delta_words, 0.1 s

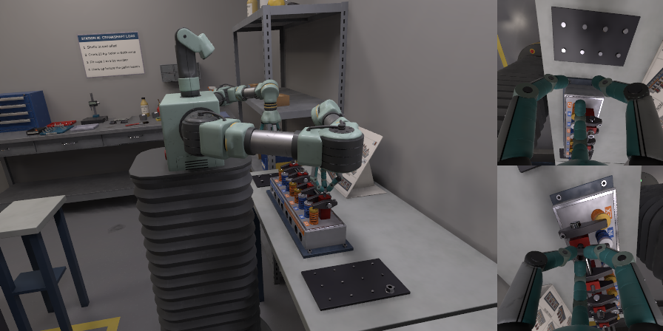R 225 429 946, 0 100 0, -82 0 57, 11, tips 0 -13 146, 12 7 145, -12 7 146. L 86 403 1453, 0 100 0, 71 0 71, 38, tips 0 27 147, 24 -14 147, -23 -13 147. Base. Camera 625, -2 34 94, 100 6 0

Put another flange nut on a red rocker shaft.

R down 7 close 11t500515492i482490488m518489488 L right 0i500500500m500501499 B500500500
